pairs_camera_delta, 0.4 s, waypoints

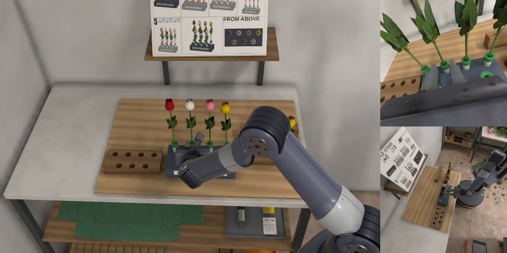R 11 62 1410, 2 -35 94, 100 -4 -3, 28. Base. Camera 2014, -5 -69 -72

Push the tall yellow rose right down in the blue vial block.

position x=+91 y=+9 z=-14 rotation rx=+4.1 ry=+4.3 rz=+0.8 | base forward=+0 left=+0 turn_left=+0.0
